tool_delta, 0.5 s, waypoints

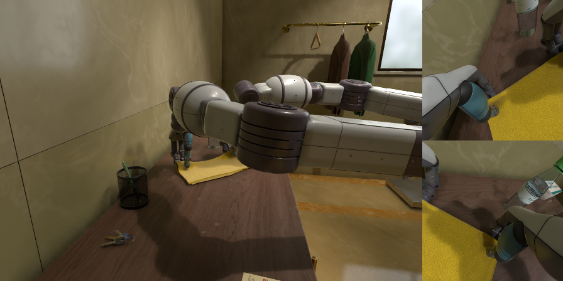R 86 352 1030, 13 97 -22, -50 26 83, 18, tips 21 39 153, 30 78 155, 6 75 154. L -99 354 910, 14 97 -21, 50 -25 -83, 17, tips 21 -39 153, 30 -78 155, 6 -76 155. Camera 387, 0 28 96, 100 0 0

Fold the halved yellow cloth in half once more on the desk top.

R499501476500500500512t500494500i500505500m499508500 L501497475500501498515t500509500i500493500m500490500
